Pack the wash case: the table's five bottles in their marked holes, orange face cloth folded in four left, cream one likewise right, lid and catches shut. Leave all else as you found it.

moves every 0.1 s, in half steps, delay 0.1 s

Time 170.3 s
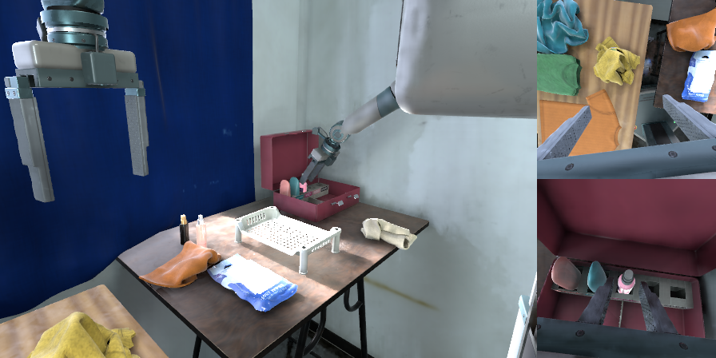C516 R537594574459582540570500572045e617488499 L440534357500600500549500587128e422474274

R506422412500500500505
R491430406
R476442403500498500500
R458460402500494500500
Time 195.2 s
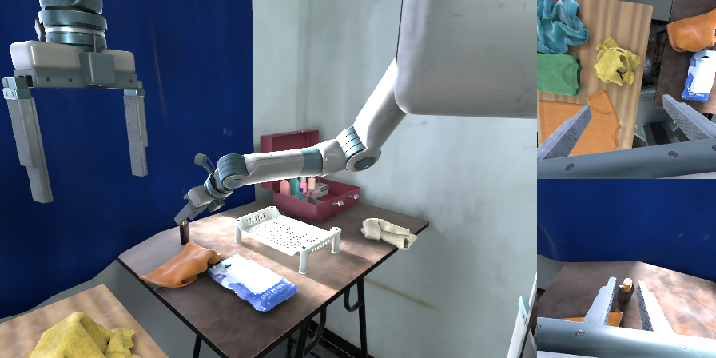C516 R435596476439566543558500582033e559540465 L440534356500600500549500587128e422474274

hold
hold
hold
hold
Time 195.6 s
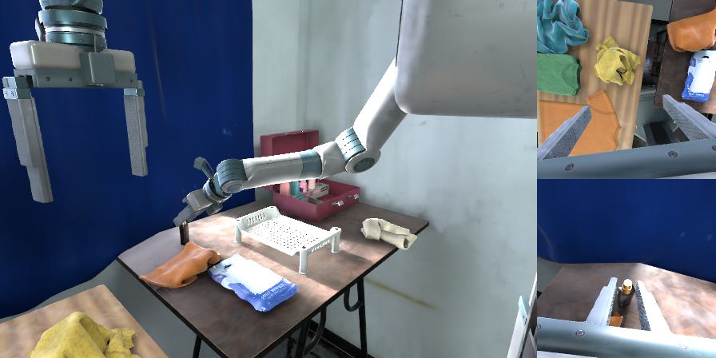C516 R433598477437564544558501582034e558541463 L440534356500600500549500587128e422474274

R502498499500500500495
hold
R502498499500500500495
R502498499500500500495
hold
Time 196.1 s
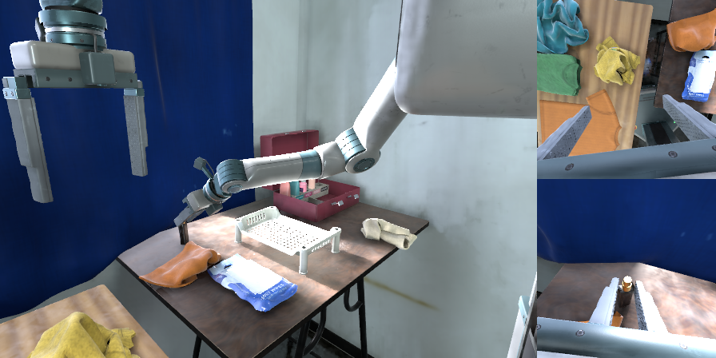C516 R433598477437564544558501582029e558541463 L440534356500600500549500587128e422474274

R502498499500500500495
hold
R503500501500500500495
hold
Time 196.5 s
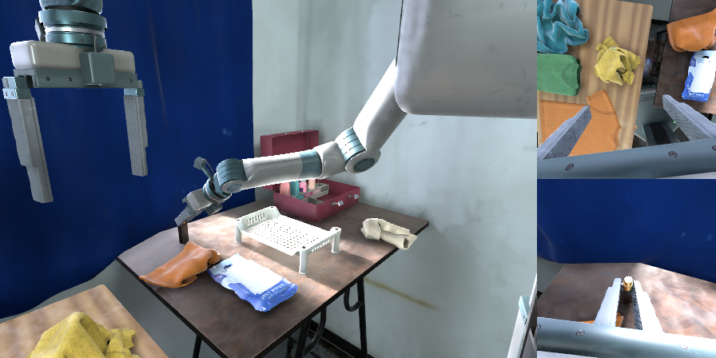C516 R433598476437564544558501582020e558541463 L440534356500600500549500587128e422474274

R503500501500500500495
hold
R502498499500500500497
hold
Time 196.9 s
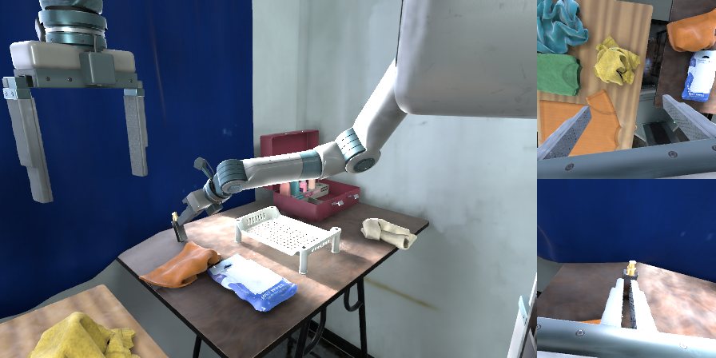C516 R433598477437565544558501582011e558541463 L440534356500600500549500587128e422474274

R502498499500500500497
hold
hold
hold
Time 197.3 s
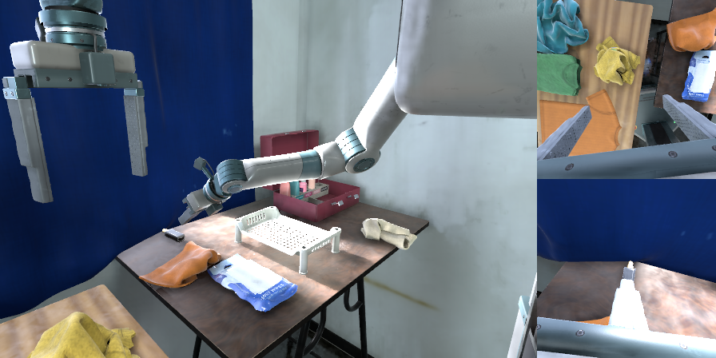C516 R433598477437565544558500582000e558541463 L440534356500600500549500587128e422474274

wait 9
R502496499 L502502499
Re497508503 L502510499e499512503
Re497516508 L502520499e499522503
R503496501e499524512 L502530499e499534503
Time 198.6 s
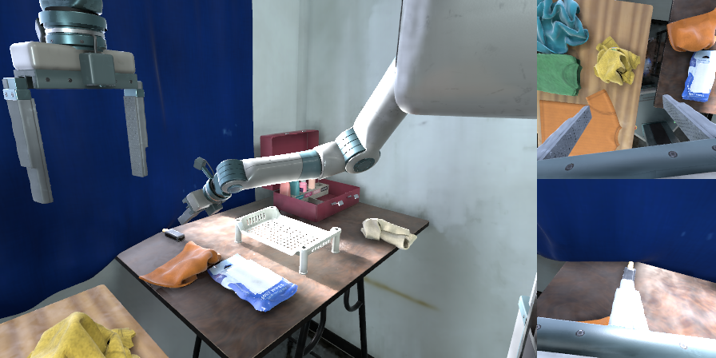C516 R433598477437565544558500582000e558541463 L440534356500600500549500587128e422474274

Re498528514 L503536501e499540503
Re496532515 L503542501e499546503
Re496536515 L504546500e499550503
R502498499e494536516 L504546498e501550502
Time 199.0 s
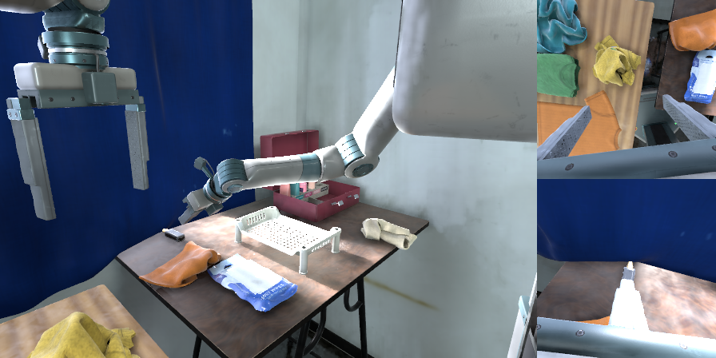C516 R433598477437565544558500582000e559545465 L440540356500600500549500587128e422480274

Re495532513 L502542499e501546502
Re494528511 L502536499e501540502
R502500499e494522507 L502528499e501532502
Re494514505 L502518499
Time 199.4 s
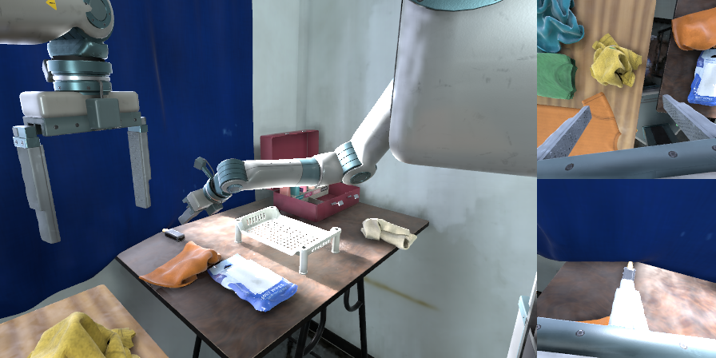C516 R434598477438565544558500582000e559551468 L440548356500600500549500587128e422488274

hold
hold
hold
R502498499
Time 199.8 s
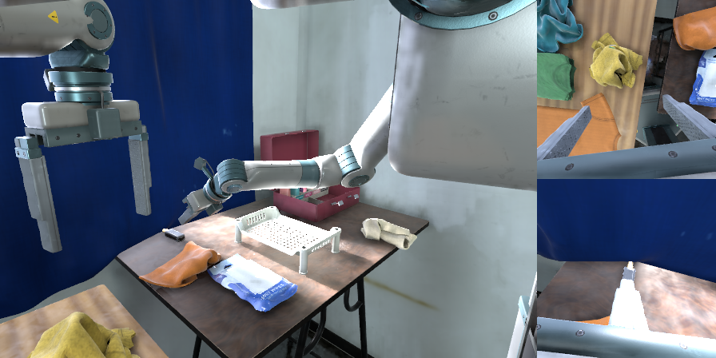C516 R433598477438565544558500582000e558552469 L440550356500600500549500587128e422490274

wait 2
R498500501497500497507
R497502503494500492510
R493504508490500487500
R492508510487502482507
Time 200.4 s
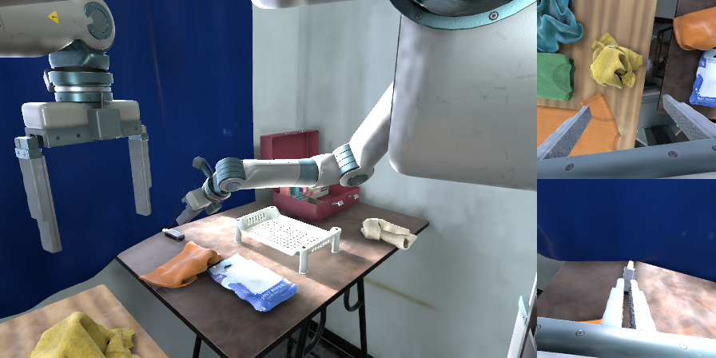C516 R433598477438566543558501582010e557552469 L440550356500600500549500587128e422490274

R488510512483502477500
R488512512482502475508
R489512514481502473500
R488512512480502474508
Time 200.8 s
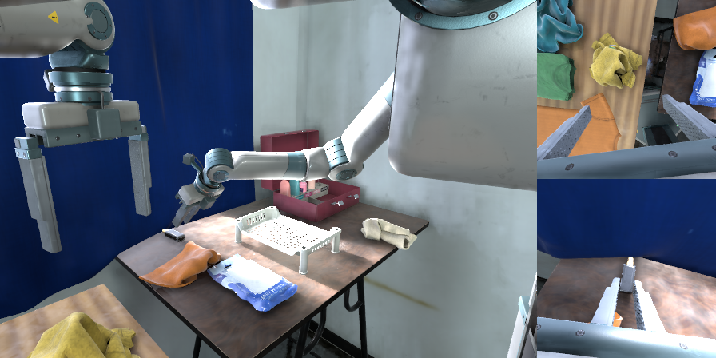C516 R431601479448577537559501581025e551548470 L440550356500600500549500587128e422490274

R488510512479502472500
R488510512479502472507
R488510512481502471500
R487510510481500473508
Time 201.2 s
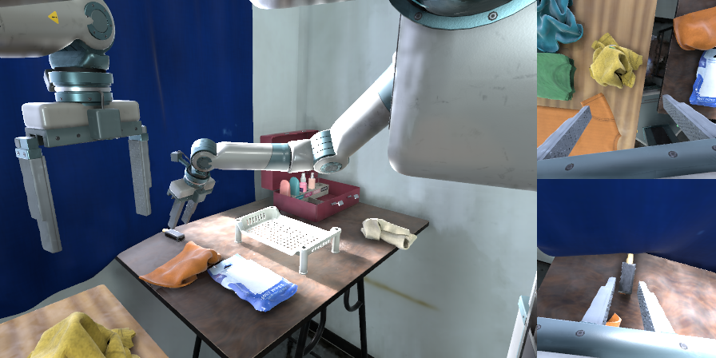C516 R428603481462588528560501580040e541543470 L440550356500600500549500587128e422490274

R488508512480502474500
R490506511480502474505
R490504511482502475500
R491504509484500479503
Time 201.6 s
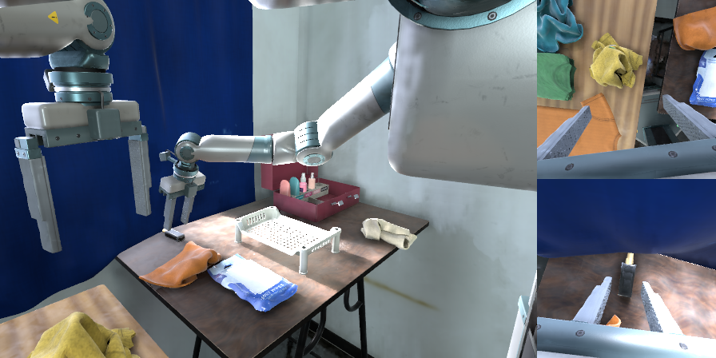C516 R426605483476595518560500580053e530537468 L440550356500600500549500587128e422490274

R494504505488500483500
R495502504490500487500
hold
L504498500
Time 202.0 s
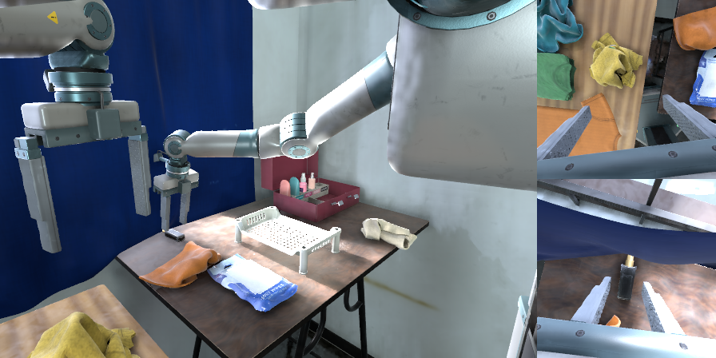C516 R425606485485598511560500580056e520531465 L440550356500600500549500587128e422490274

hold
hold
hold
R503498501500502500494
R503502501
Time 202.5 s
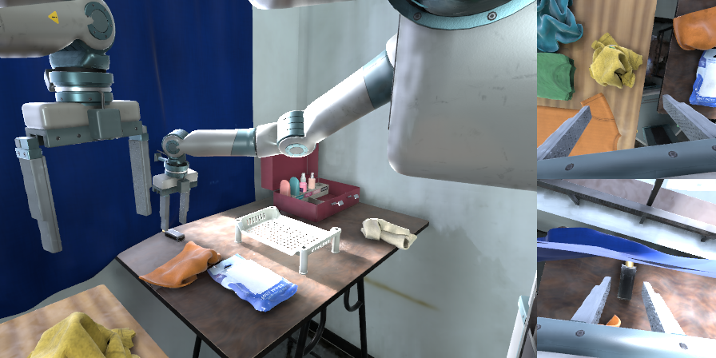C516 R424606485486598510560500580056e518530464 L440550356500600500549500587128e422490274

R503506501
R501510502502500499500
R501512502
R501512502
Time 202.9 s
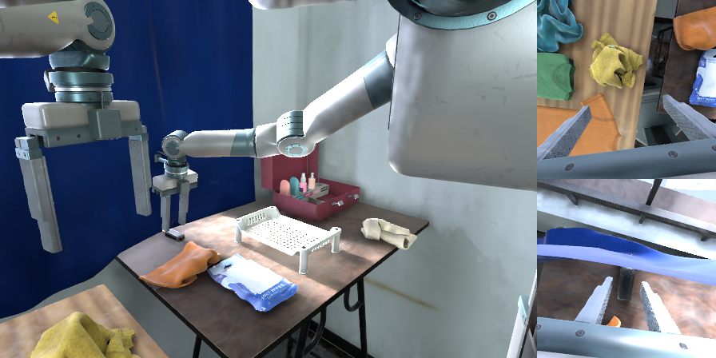C516 R424607485486599510561500579050e518530464 L440550356500600500549500587128e422490274

R501512502
R501512502
R501512502
R502512504
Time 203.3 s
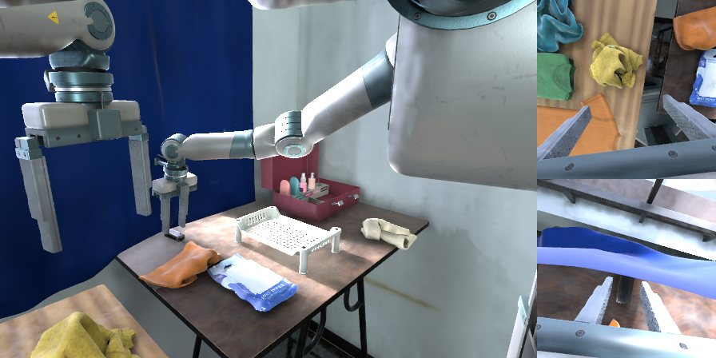C516 R424609485487598511561499579050e517530462 L440550356500600500549500587128e422490274

R501512502
R499512503
R499512503
R501510502
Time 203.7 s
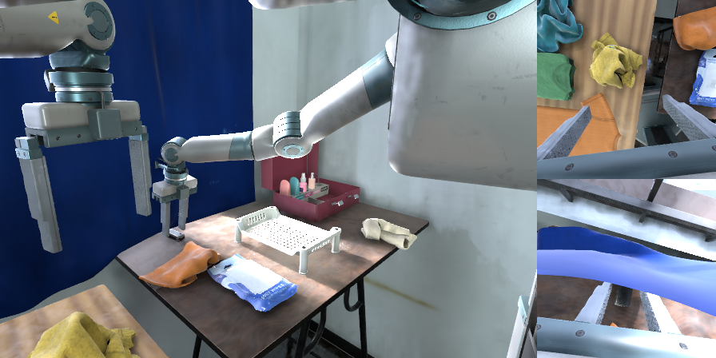C516 R424612486487599511561499579050e515530461 L440550356500600500549500587128e422490274

R503510501
R502510499
R502510499
R504510498
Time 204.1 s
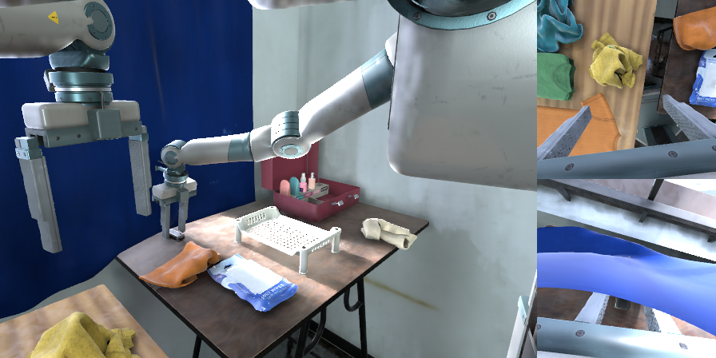C516 R423614486487598511561499579050e514530460 L440550356500600500549500587128e422490274

R504510498
R504510500
R504510500
R504498498
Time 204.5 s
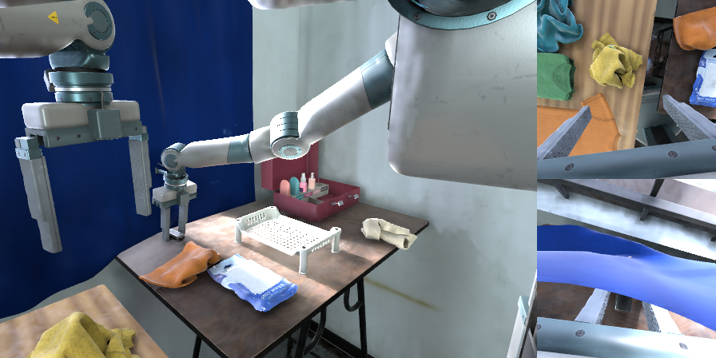C516 R423616486487598511561499579050e514530459 L440550356500600500549500587128e422490274

hold
hold
hold
hold
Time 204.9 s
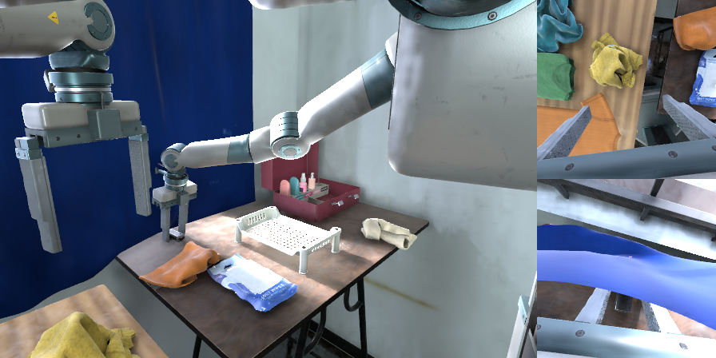C516 R423616486487598511561500579050e514530459 L440550356500600500549500587128e422490274

hold
R504496500
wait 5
R504496498
hold
hold
hold
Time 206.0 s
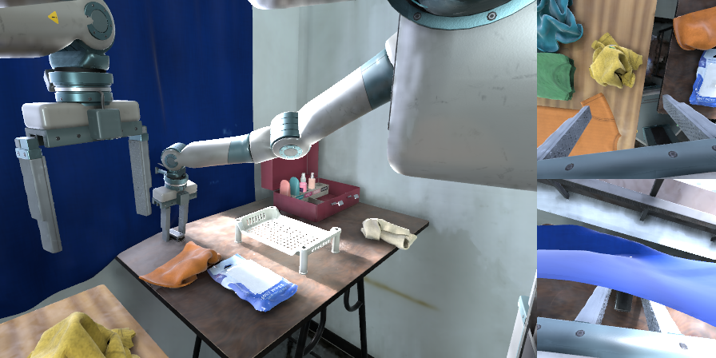C516 R423616486487598511561499579050e514530459 L440550356500600500549500587128e422490274

R504496500500502500495
hold
R504496498500500500495
hold
R504498498500500500495
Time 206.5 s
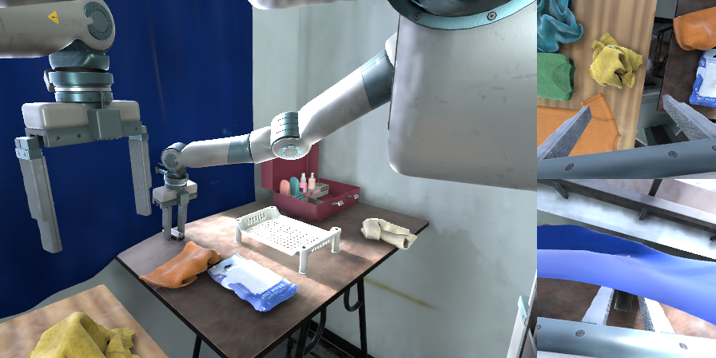C516 R423616486487598511561499579040e514530459 L440550356500600500549500587128e422490274

hold
R502498499500500500495
hold
R502496499500500500495
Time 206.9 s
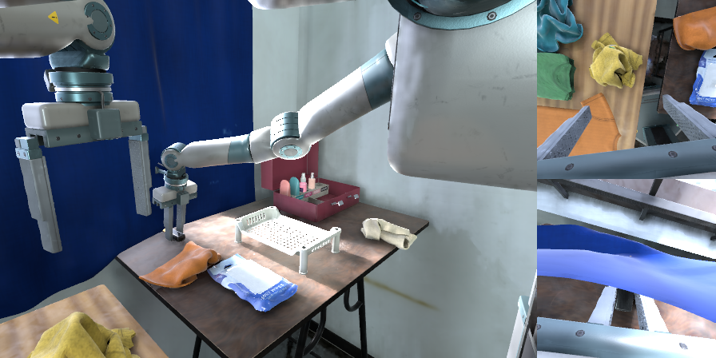C516 R423616486487599511561499579030e514530459 L440550356500600500549500587128e422490274

hold
R504496500500500500495
hold
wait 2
R504482498501500502500
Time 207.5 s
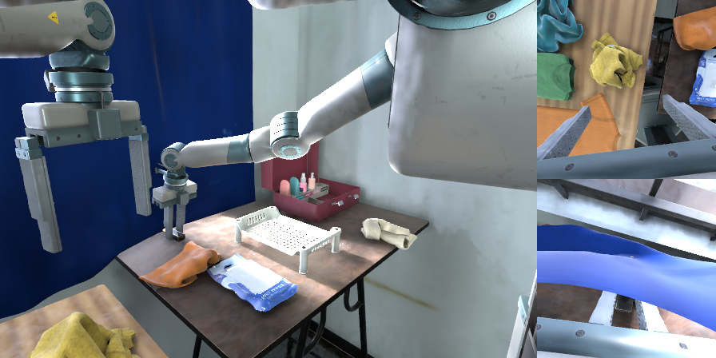C516 R423616486487599511561499579029e514530459 L440550356500600500549500587128e422490274

R504466498502500504500
R505442498503500507500
R507424497504500509500
R522412499507500510500
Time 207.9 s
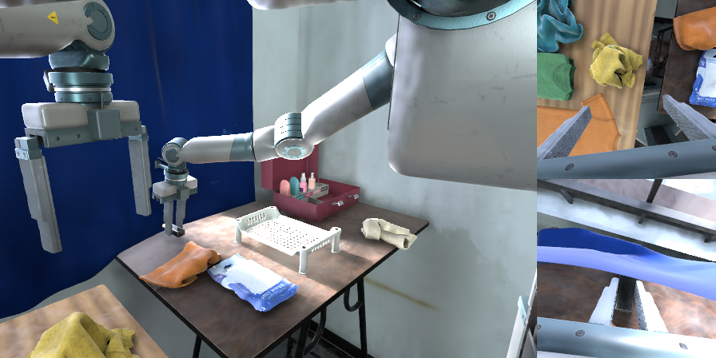C516 R423610486485598512561499579029e517531461 L440550356500600500549500587128e422490274

R538410501508500512500
R563426503510502513500
R582444507511502515500
R595458508512504517500
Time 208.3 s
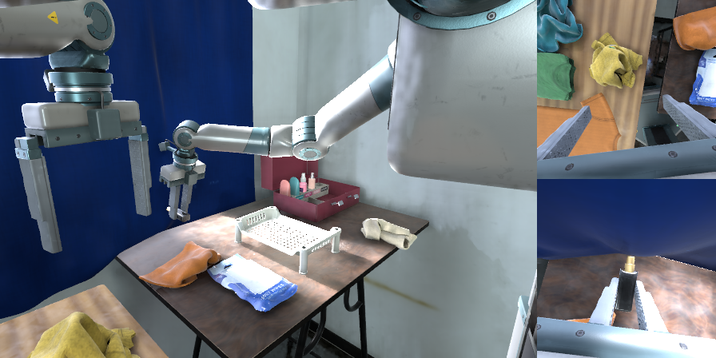C516 R430597486478596518562500579029e528534470 L440550356500600500549500587128e422490274

R601464510512504517500e620522552
R601466510514504516500
R601468510513504514500
R601468510513504514500
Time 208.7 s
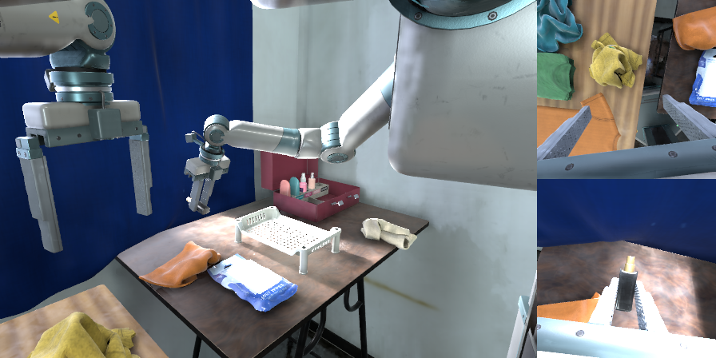C516 R445591488469592525563500577029e548538479 L440550356500600500549500587128e422490274

R601468510514504516500
R601466510514504516500
R599466510514504516500
R601464510514504516500
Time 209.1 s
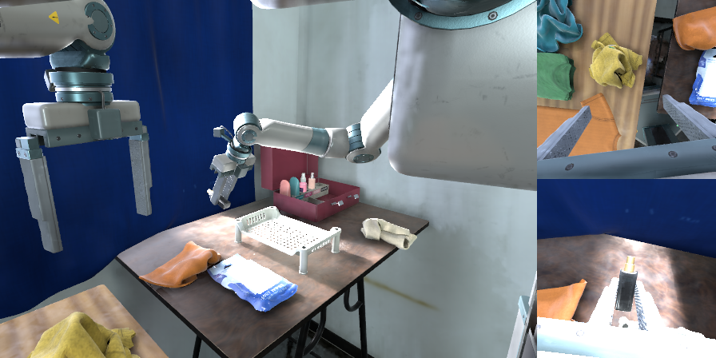C516 R461586490462586533565500576029e567539484 L440550356500600500549500587128e422490274

R600466508514504516500
R600464508514504516500
R600466508514504516500e611466518
R600466508515504515500
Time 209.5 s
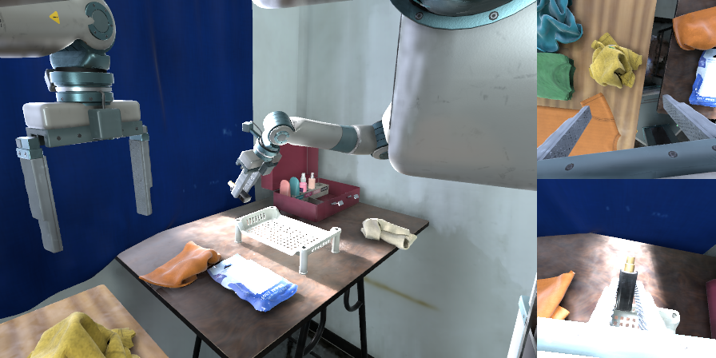C516 R477580491455580540567500574029e587537487 L440550357500600500549500587128e422490274

R600466508515504515500
R601468505515504515500
R601470501516504517500
R601474496517504519500
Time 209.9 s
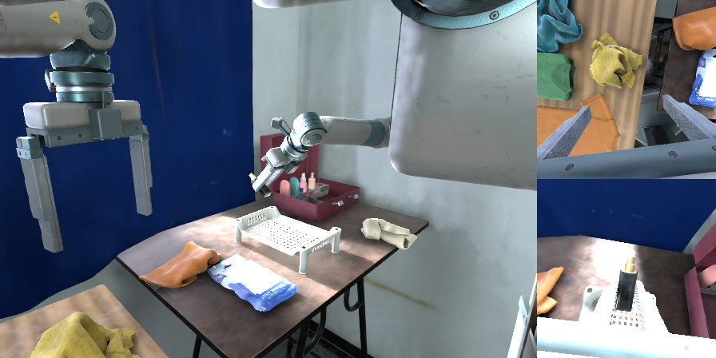C516 R494575493450572548569500573029e605530490 L440550357500600500549500587128e422490274

R602480494518502520500
R602484487521502521500
R603490485521502523500e592438490
R600494479523502522500
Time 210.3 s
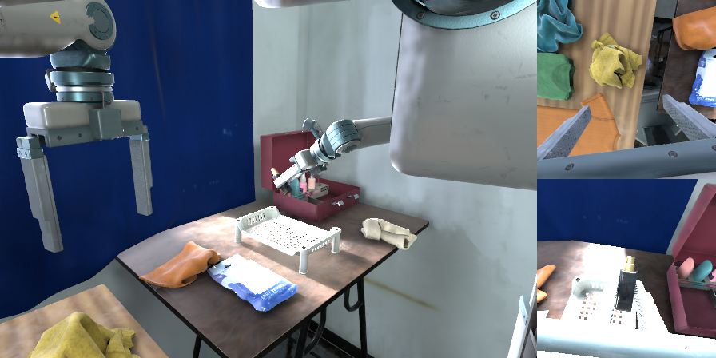C516 R510572492443561555570500572029e624520489 L440550357500600500549500587128e422490274

R599500476524500524500
R596504470524500524500
R595506468525500526500
R595506466525500526500
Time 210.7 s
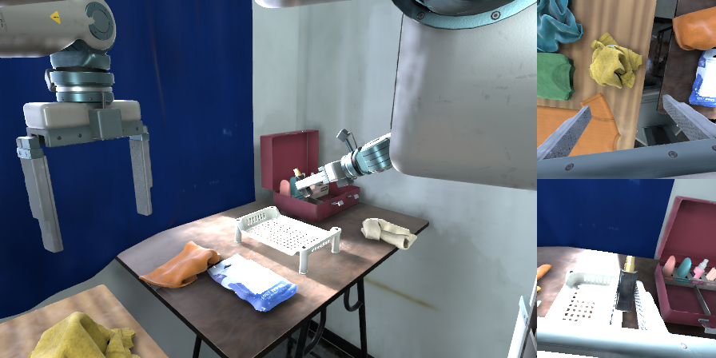C516 R526573489436545562570500571029e636512487 L440550357500600500549500587128e422490274

R596508464527500525500
R597508463527500525500e548514456
R597508463527502525500e546518455
R597510463525502526500
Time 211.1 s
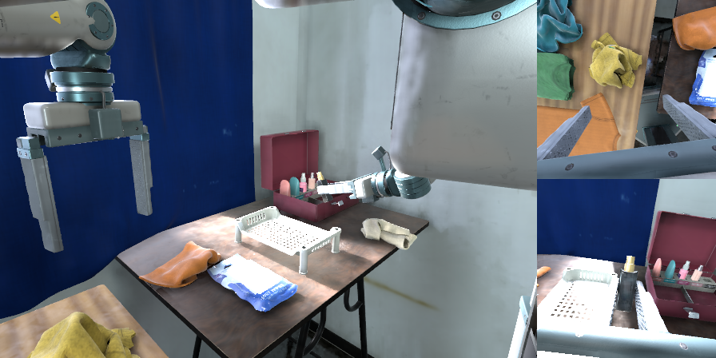C516 R542575483431526568570500571029e646512480 L440550357500600500549500587128e422490274

R597512463525500526500
R595520462527500525500
R591530464527500525500
R575548466524500524500
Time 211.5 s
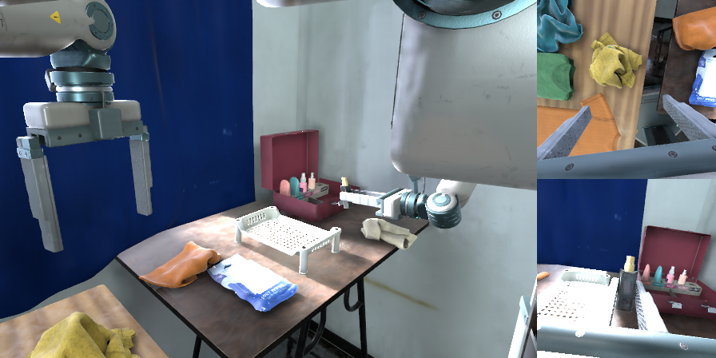C516 R557577478429507570570500571029e653515472 L440550357500600500549500587128e422490274

R559566471521500521500
R539582478516502517500
R521592484512502512500
R510590489509502509500
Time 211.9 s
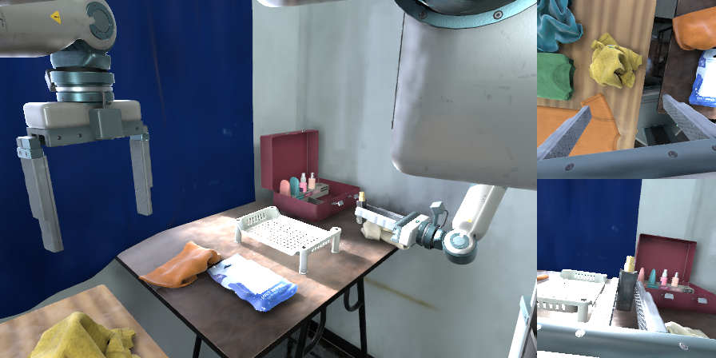C516 R567588474429490570570500571029e656527460 L440550357500600500549500587128e422490274

R507582492506502508500
R506566495
R505550496502500504500
R503530497
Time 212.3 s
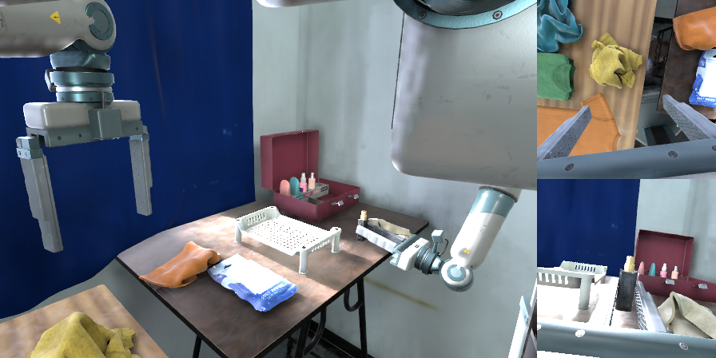C516 R568601473430484570571501571029e653540450 L440550357500600500549500587128e422490274

hold
hold
hold
hold
hold
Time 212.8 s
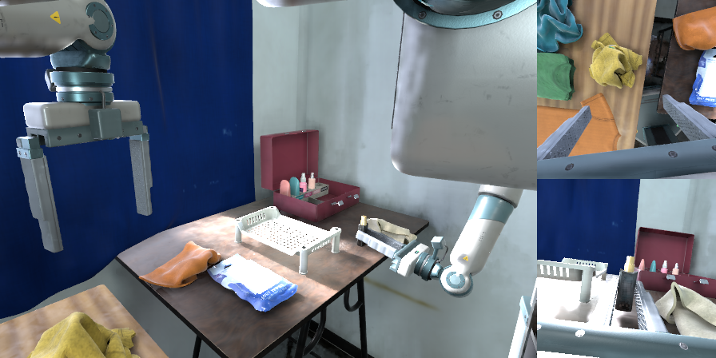C516 R568604472430483570570501571029e651542448 L440550357500600500549500587128e422490274

hold
R499498498
R499500498
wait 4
R502500499
R502502499
R501504497
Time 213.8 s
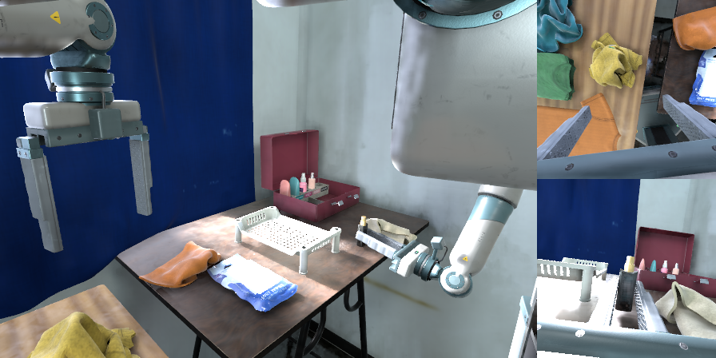C516 R568605472430483570570501571029e651543448 L440550357500600500549500587128e422490274

R501504497
R501506497
R502506499
R502506499
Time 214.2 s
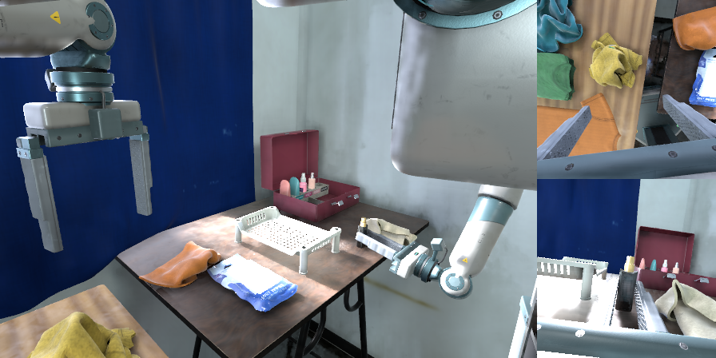C516 R568605472430483570570501571029e651543447 L440550357500600500549500587128e422490274

R502504499
hold
R502498499
hold
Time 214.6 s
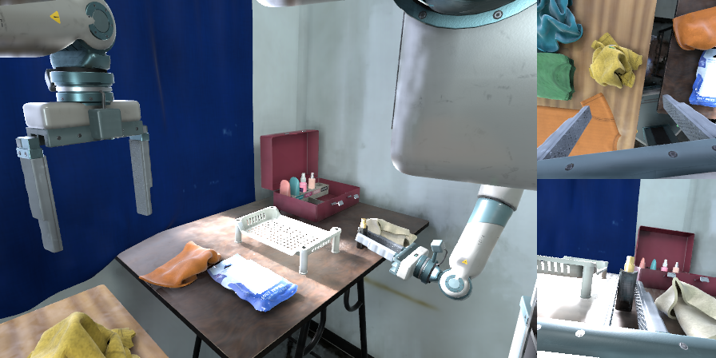C516 R568606472430483570570501571029e650544447 L440550357500600500549500587128e422490274

hold
hold
hold
hold
R501498497502500499517
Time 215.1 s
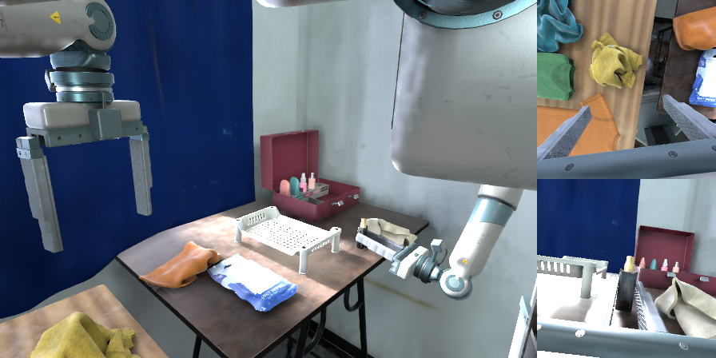C516 R568606472430483570570501571029e651544447 L440550357500600500549500587128e422490274

hold
hold
hold
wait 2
R502494499497502497504
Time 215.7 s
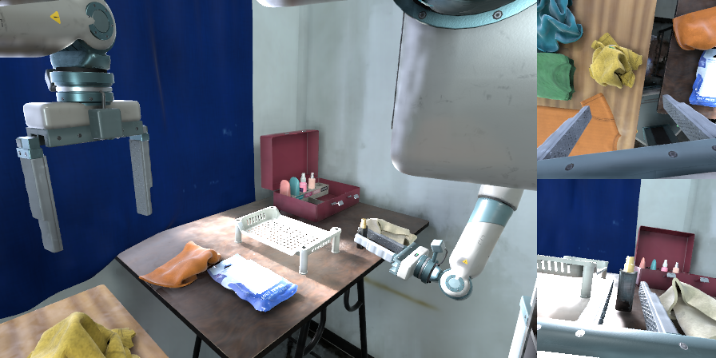C516 R568606472430483570570500571046e651544447 L440550357500600500549500587128e422490274

R503490497490506493510
R506484495485508485500
R507478492478510481504
R507478492475512478500
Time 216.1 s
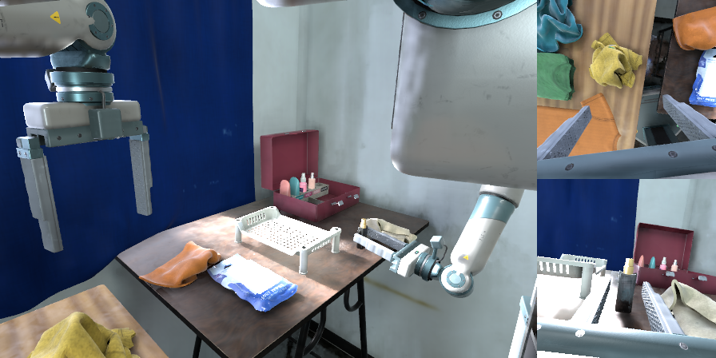C516 R568605472431488572572501569056e652541448 L440550357500600500549500587128e422490274

R506480493470514478500
R503486497468516477500
R502490499467516480500
R500494500467516480500
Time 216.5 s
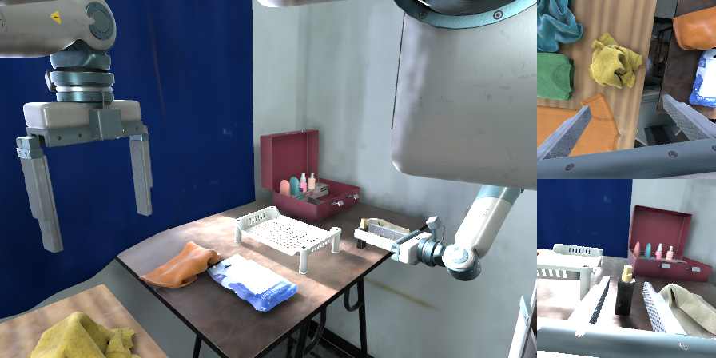C516 R569602471437509577578502563060e657533452 L440550357500600500549500587128e422490274

R500496500467518480503
R498496501467518480500
R499496498467518480495
R499494498468518482500
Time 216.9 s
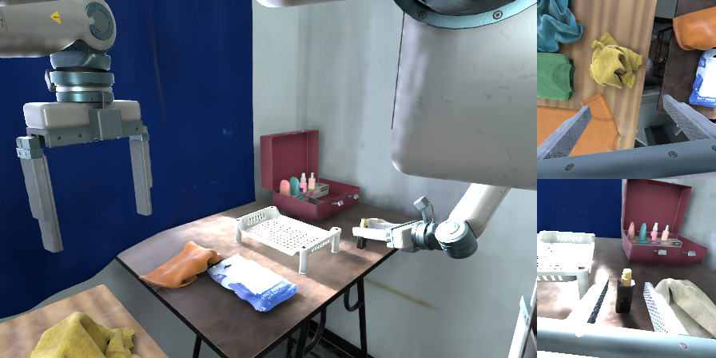C516 R569602472447530579584504554063e658528456 L440550357500600500549500587128e422490274

R501496497466520482500
R501496497465520481500e484486533
R501496497467518480500e479488536
R501494497469516481500
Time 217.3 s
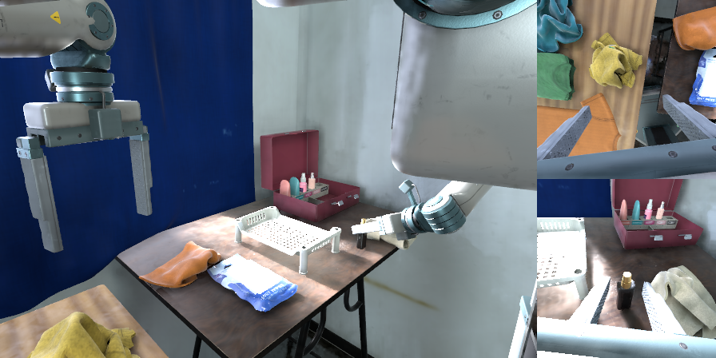C516 R569601472458548577589504545058e657525460 L440550357500600500549500587128e422490274

R501494497473516484503
R500494496477512488500
R500496496483510490495
hold
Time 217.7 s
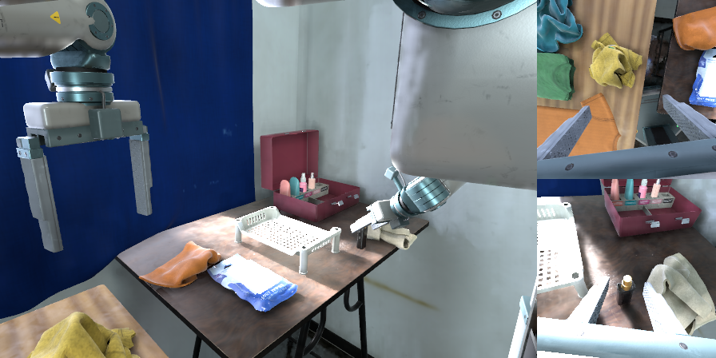C516 R569601472472566570594501535061e654523465 L440550357500600500549500587128e422490274

hold
hold
hold
R502498499
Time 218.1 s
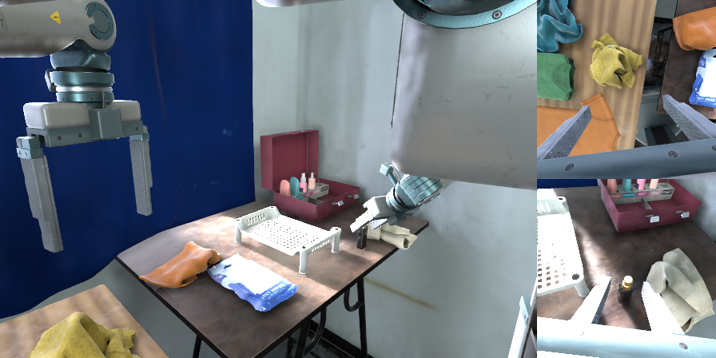C516 R569600472476569568594500533056e653523466 L440550357500600500549500587128e422490274

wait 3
R501502502500500500503
R500504504500500500495
R499508507500500500495
R498510510500500500497
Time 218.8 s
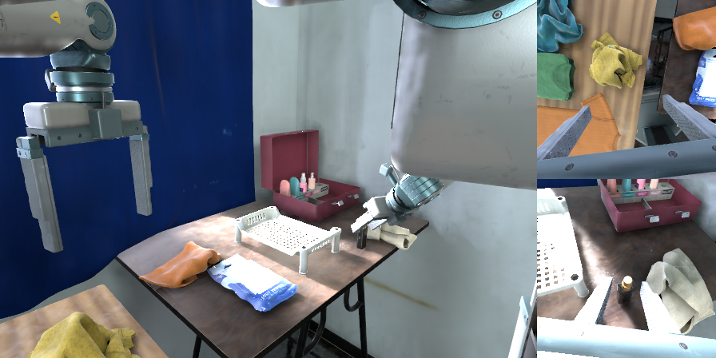C516 R569601472476569568594500533051e653523466 L440550357500600500549500587128e422490274

R497512512500500500495
R497512512
R498510510500500500497
R497508508
